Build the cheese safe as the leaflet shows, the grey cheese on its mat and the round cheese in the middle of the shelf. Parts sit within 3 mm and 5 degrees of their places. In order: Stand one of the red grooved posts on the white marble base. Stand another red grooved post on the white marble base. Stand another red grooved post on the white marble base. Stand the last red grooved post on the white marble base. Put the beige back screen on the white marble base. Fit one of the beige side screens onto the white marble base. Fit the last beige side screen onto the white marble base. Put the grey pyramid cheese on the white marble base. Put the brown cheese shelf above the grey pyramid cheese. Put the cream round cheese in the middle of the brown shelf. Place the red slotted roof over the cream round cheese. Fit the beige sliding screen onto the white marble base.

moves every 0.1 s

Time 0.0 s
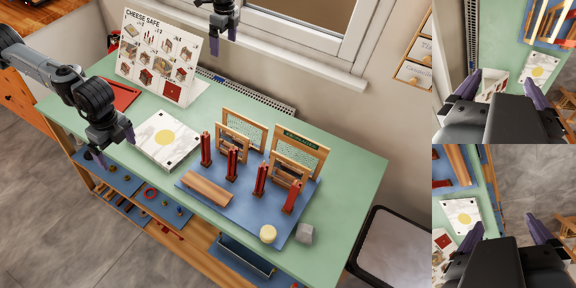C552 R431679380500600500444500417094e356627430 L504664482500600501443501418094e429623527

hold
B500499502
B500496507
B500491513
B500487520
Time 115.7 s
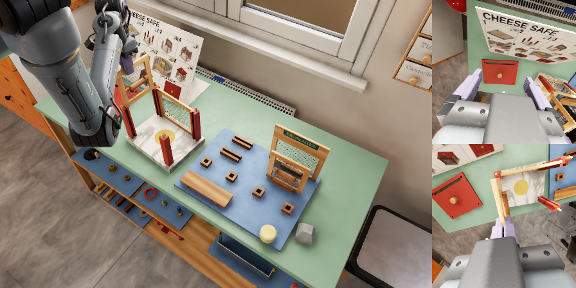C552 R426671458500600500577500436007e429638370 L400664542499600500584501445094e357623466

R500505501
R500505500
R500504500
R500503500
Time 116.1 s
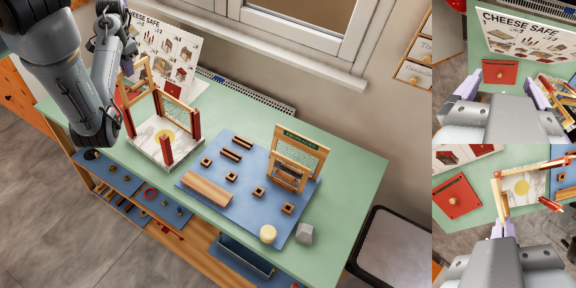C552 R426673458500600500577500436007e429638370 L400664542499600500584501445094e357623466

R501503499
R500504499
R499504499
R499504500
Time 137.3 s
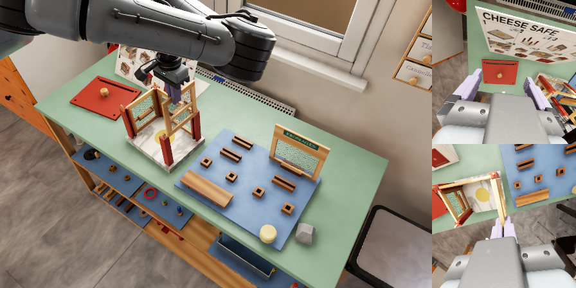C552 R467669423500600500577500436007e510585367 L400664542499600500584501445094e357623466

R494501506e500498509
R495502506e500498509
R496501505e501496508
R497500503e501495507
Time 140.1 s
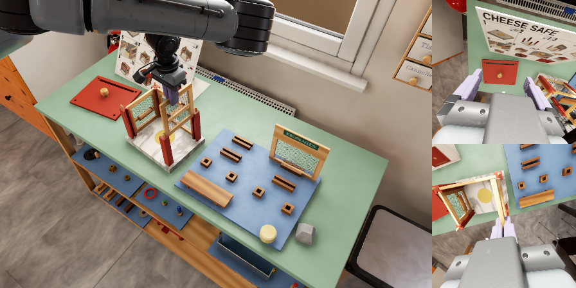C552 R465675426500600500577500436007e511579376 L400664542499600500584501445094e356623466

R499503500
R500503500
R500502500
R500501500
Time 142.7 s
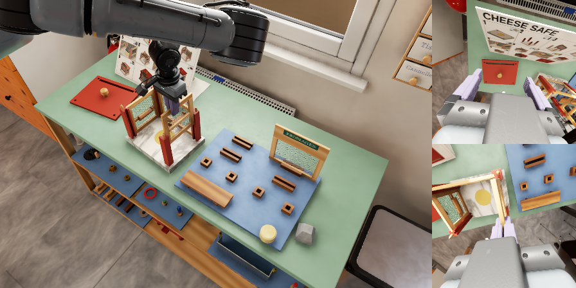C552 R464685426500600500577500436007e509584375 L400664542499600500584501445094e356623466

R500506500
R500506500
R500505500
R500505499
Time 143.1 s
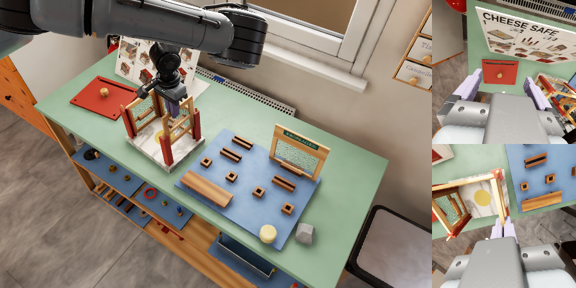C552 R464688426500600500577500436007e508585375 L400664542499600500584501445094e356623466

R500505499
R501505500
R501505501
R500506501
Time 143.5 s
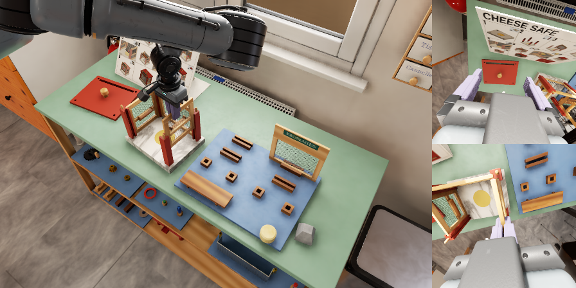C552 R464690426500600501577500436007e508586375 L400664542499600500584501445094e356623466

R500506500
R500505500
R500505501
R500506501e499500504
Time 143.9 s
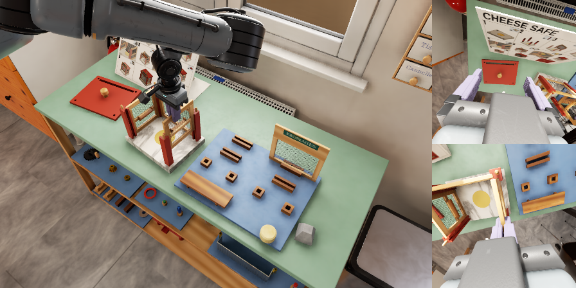C552 R464693426500600500577500436007e507588376 L400664542499600500584501445094e356623466

R500506500
R500505500
R500505500
R501505500
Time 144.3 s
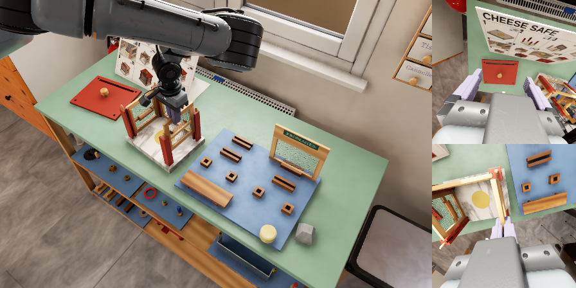C552 R464695426500600500577500436007e507588376 L400664542499600500584501445094e356623466

R501505500
R500505500
R499505500
R499505500
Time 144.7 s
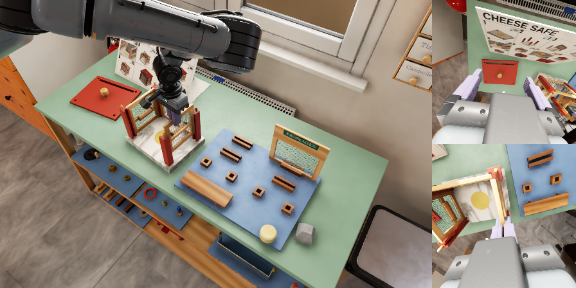C552 R464698426500600500577500436007e506589377 L400664542499600500584501445094e356623466

R500505500
R500505501
R499505500
R499505500
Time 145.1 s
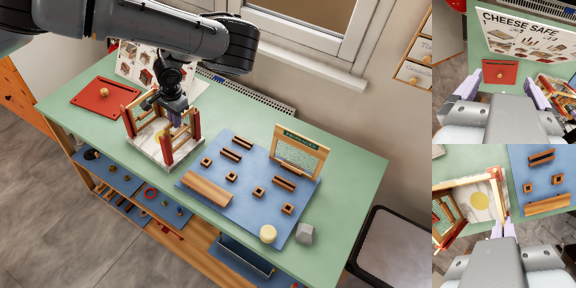C552 R464700426500600500577500436007e506591377 L400664542499600500584501445094e356623466

R500505500
R501505500
R500505499
R499505499
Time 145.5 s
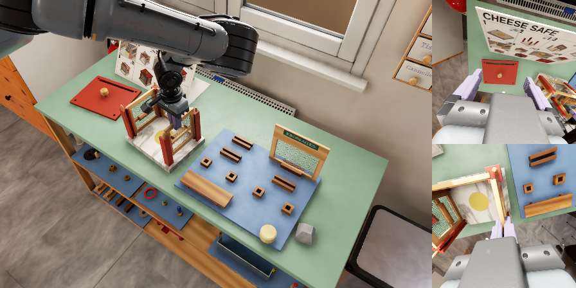C552 R464702426500600500577500436007e505592377 L400664542499600500584501445094e356623466

R499506499
R500506500
R501505501
R501505501
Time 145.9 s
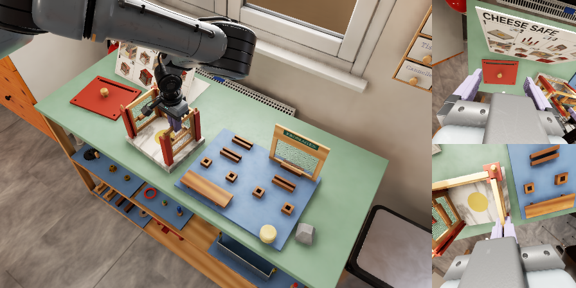C552 R464705426500600500577500436007e504593377 L400664542499600500584501445094e356623466

R500506500
R499506500
R499506500
R500505500
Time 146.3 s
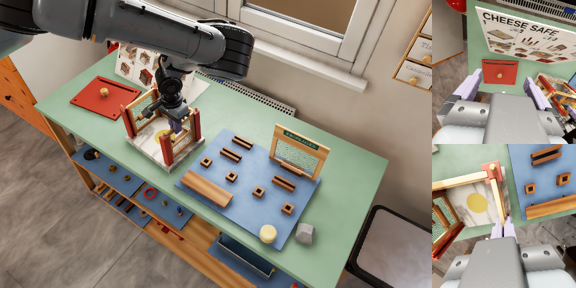C552 R464708426500600500577500436007e503595378 L400664542499600500584501445094e356623466

R500504500
R501503500
R500500500
R500499500
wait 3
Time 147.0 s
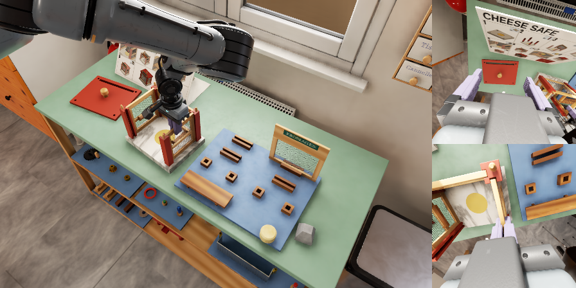C552 R464708426500600500577500436007e503595377 L400664542499600500584501445094e356623466

hold
R500500500500500500525
hold
hold
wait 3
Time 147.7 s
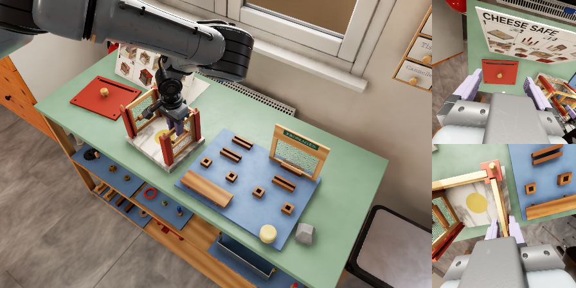C552 R464708426500600500577500436031e503595377 L400664542499600500584501445094e356623466

hold
hold
hold
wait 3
R501494500
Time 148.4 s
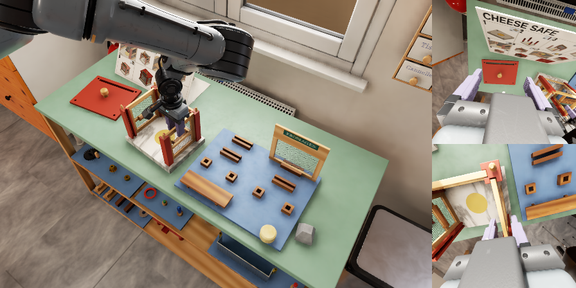C552 R464708426500600500577500436032e503595377 L400664542499600500584501445094e356623466

R501487500
R501479500
R502472499
R509468494500499500500
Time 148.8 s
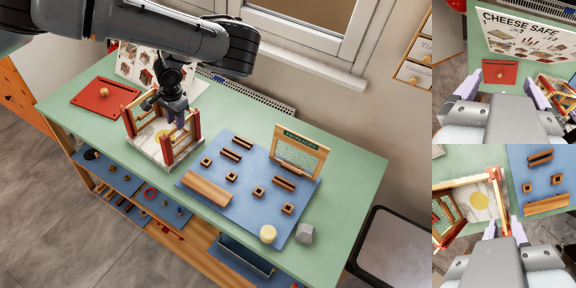C552 R465699425500600501577500436032e506591375 L400664542499600500584501445094e356623466

R519469487500498500505
R529480479499498500500e513478473
R535492475499497501508e511480468
R537499473500497501500e508483464
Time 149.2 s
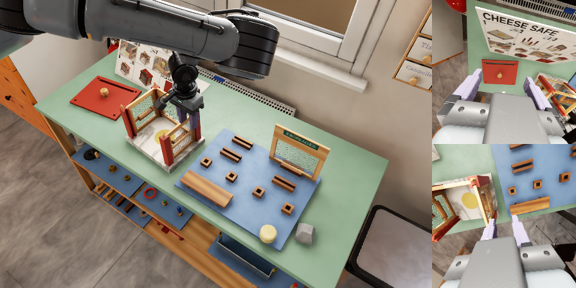C552 R478690416499600500579501439040e511582364 L400664542499600500584501445094e357623466

R537502471500497500507
R538502471500497500500
R539503471500497500503
R539501473500497500500
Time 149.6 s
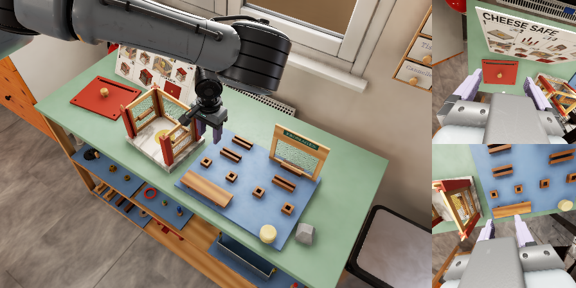C552 R495691403499600500582501443046e513576348 L400664542499600500584501445094e357623466

R538499475500497500503
R538500474500497500500
R538502472500497499503
R538501472500497499500e498489484
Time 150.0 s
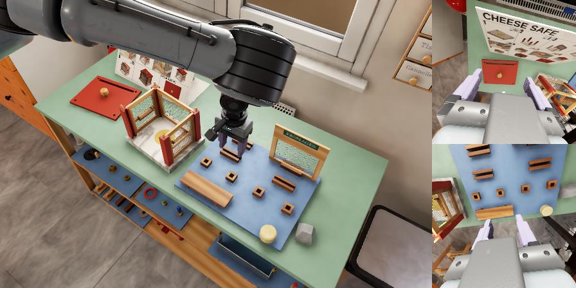C552 R512691392500600500585500447052e512571338 L400664542499600500584501445094e357623466

R537500474500497500503
R537501475500497500500
R537503473500497500503
R537502472500497500500
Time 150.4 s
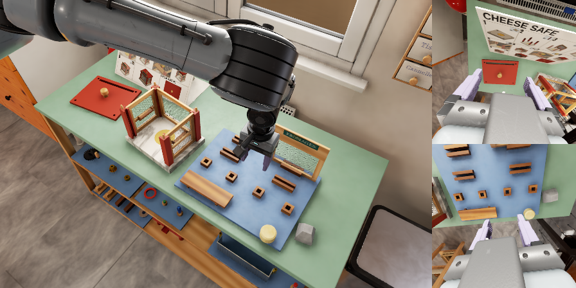C552 R529692380499600500587501451058e511568332 L400664542499600500584501445094e356623466

R537501472500497500503
R537501472500497500500
R537501471500497499503
R538501472500497499500
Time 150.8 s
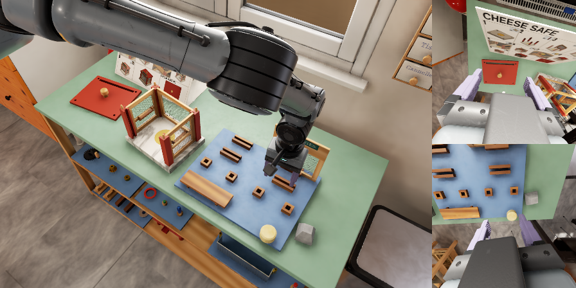C552 R545693368500600500589500455064e510568330 L400664542499600500584501445094e356623466

R539500472500497500503
R540500472500497500500
R539500472500497499500e504505514
R532500475500497499500e503507515
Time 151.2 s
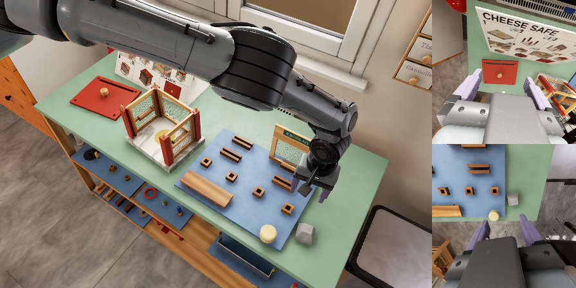C552 R562693356500600500592500460067e511570334 L400664542499600500584501445094e356623466

R526499481500498499503
R518501484499499500500
R513501490499499500500
R507501495
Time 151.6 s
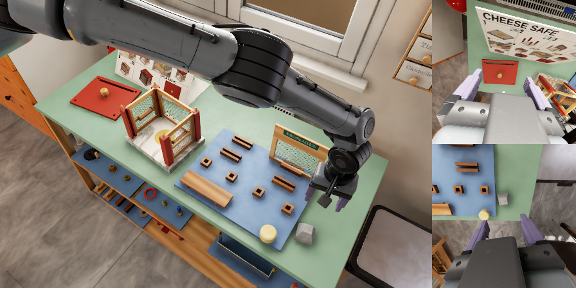C552 R569693350499600500592500462070e512574340 L400664542499600500584501445094e356623466

hold
R500500500
hold
hold
R500504500e500503499 L500503500e501505500
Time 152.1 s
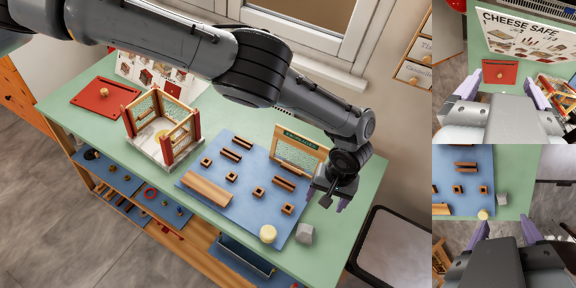C552 R570693350500600500592500462070e512574340 L400664542499600500584501445094e356623466

R500510500e500509499 L500510500e501511500
R499516500e500515499 L500516500e500517500
R500521500e500520501 L500521500e499520500
R500526500e500526503 L500527500e498522500
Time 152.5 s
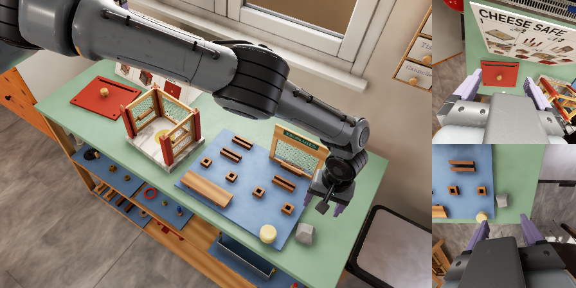C552 R570701350500600500592500462070e512581340 L400672542499600500584501445094e356629466

R500526500e499525502 L499526500e499522500
R500522500e500522500 L500522500e500521500
R501520500e500520499 L501519500e500521500
R501521499e500521500 L501521500e500521500
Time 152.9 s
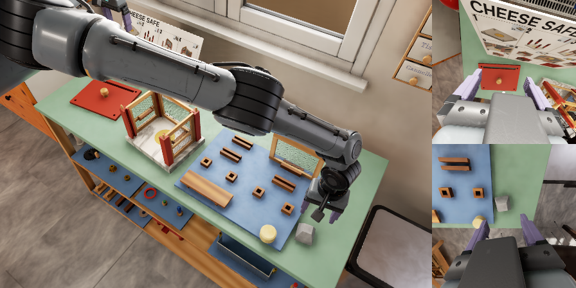C552 R570710350500600500592500461070e511591341 L400681542499600500584501445094e356639466

R500521500e500521500 L499522500e500521500
R500521500e500521500 L499521500e500521500
R500521500e500521499 L500520500e500521500
R500521500e500520499 L501521500e500521500
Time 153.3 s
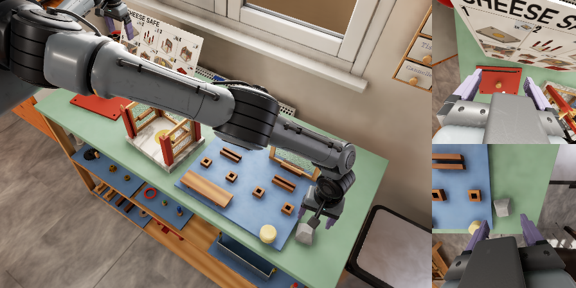C552 R570720350500600500592500462070e511601341 L400690542499600500584501445094e356648466

R500521500e500520499 L501521500e500521500
R500519500e500519498 L500519500e501521500
R500513500e500515495 L499513500e502519500
R500506500 L500506500e501511500
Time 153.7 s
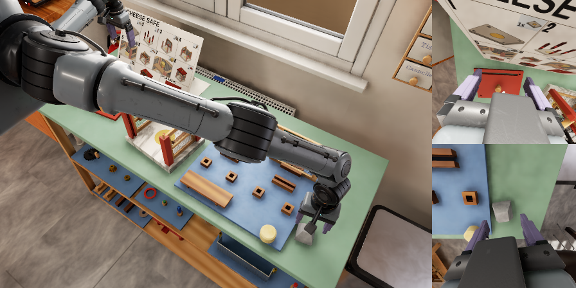C552 R569727350500600500592500461070e512609340 L400698542499600500584501445094e356657466

hold
hold
R500501500
hold
hold
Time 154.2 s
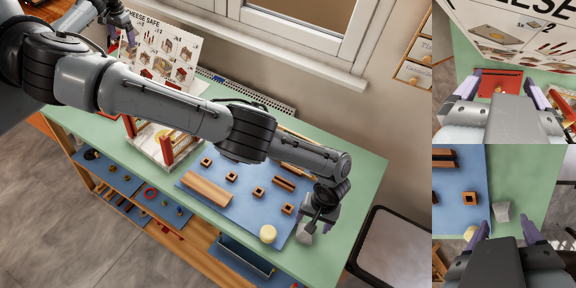C552 R570728350500600500592500462070e512609340 L400699542499600500584501445094e356658466

R500502500
R499505500
R498509501
R498513501500500500496
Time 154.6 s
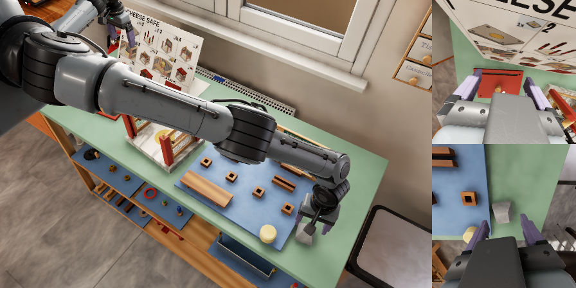C552 R569730350500600500592500462070e511611341 L400699542499600500584501445094e356658466

R499517501
R499520499500500500493
R499519499
R499516499
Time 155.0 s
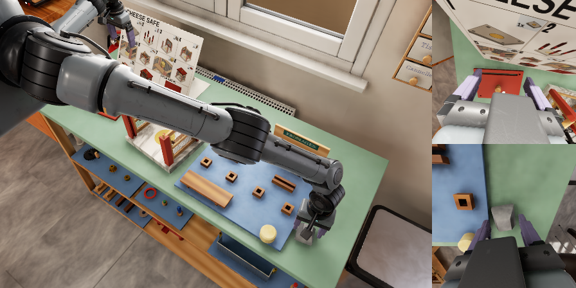C552 R569738350499600500592500462063e510618345 L400699542499600500584501445094e356658466

R500512500
R500509500
R501506500
hold
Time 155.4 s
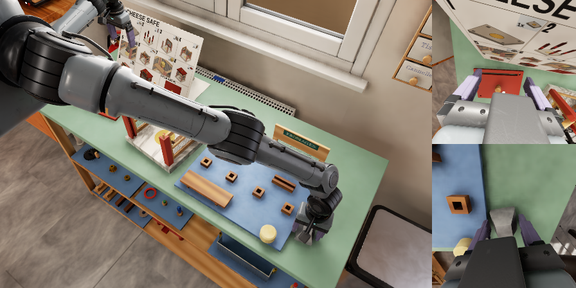C552 R569742350500600500592500462063e508623349 L400699542499600500584501445094e356658466

hold
hold
hold
hold
R500499500
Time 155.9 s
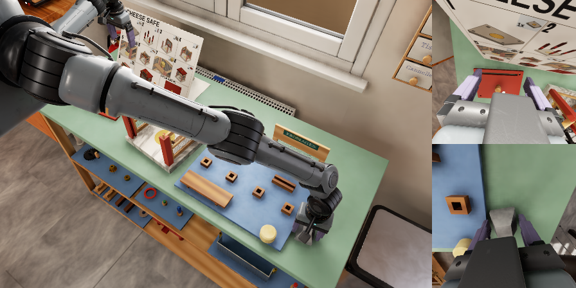C552 R569742350500600500592500462063e508623349 L400699542499600500584501445094e356658466

hold
hold
hold
R500500501500500500497
hold
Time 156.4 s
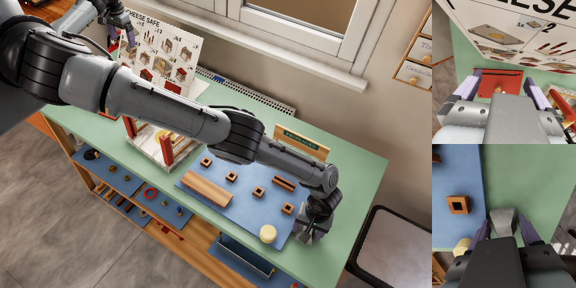C552 R569742350500600500592500462063e508623349 L400699542499600500584501445094e356658466

R500500500
hold
hold
R500500500500500500497
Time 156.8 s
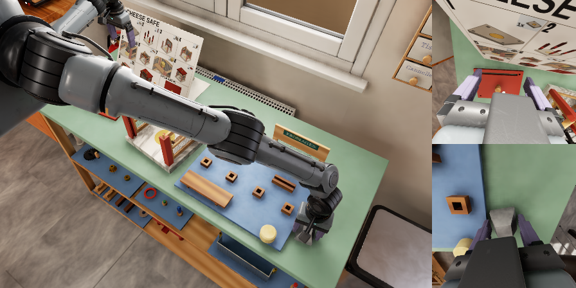C552 R569742350500600500592500462056e508623349 L400699542499600500584501445094e356658466

hold
R500500500500500500497
hold
R500500500500500500497
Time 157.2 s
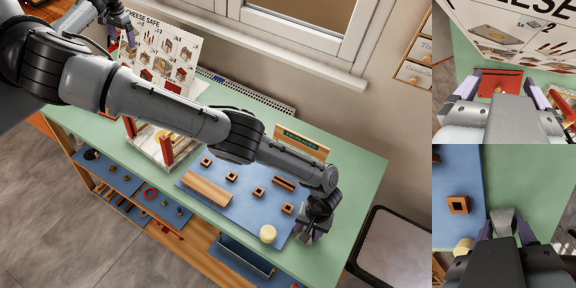C552 R569742350500600500592500462054e508623349 L400699542499600500584501445094e356658466

hold
R500500500500500500497
hold
R500500500500500500497
hold
R500500500500500500497
hold
R500500500500500500497
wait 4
R500497500
R500495500
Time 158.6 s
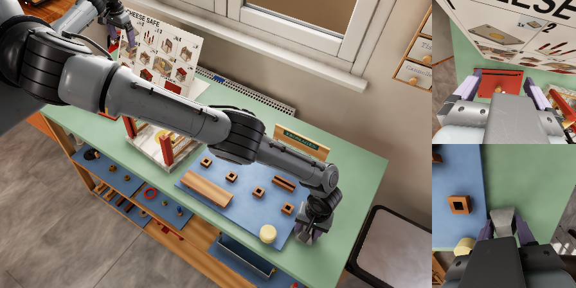C552 R569741350500600500592500462049e509622348 L400699542499600500584501445094e356658466

R501492500
R500490500
R501489500
R501492500
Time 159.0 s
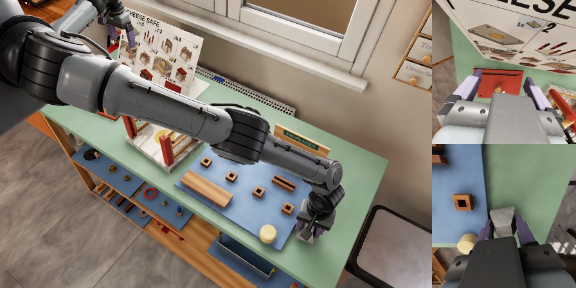C552 R569737350500600500592500462049e510618345 L400699542499600500584501445094e356658466

hold
R500499501
hold
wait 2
R500498500 L500499500
